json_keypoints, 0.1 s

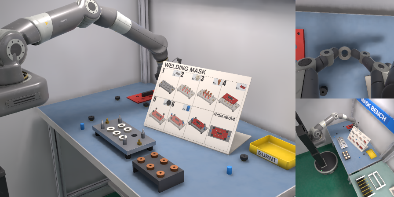R 874 37 58, 35 -4 -94, -13 -99 0, 25, tips 0 -26 175, 30 114 165, 0 23 177, -30 111 168. Base. Camera -346 -1154 685, 62 70 -36, 74 -67 -3
{"arm": {"points": [832.8, 42.6, 170.8, 877.2, 59.7, 58.3, 871.5, 14.9, 58.3], "thumb": [0.0, -25.5, 175.4], "index": [30.3, 114.4, 165.3], "middle": [0.0, 23.0, 177.3], "ring": [-30.3, 111.0, 167.9]}, "base": [0.0, 0.0, 0.000]}

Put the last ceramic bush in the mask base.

{"arm": {"points": [833.1, 42.4, 170.6, 876.4, 52.1, 58.1, 872.5, 21.8, 58.1], "thumb": [0.0, -12.3, 171.4], "index": [30.3, 106.4, 170.3], "middle": [0.0, 4.1, 170.5], "ring": [-30.3, 104.0, 171.9]}}
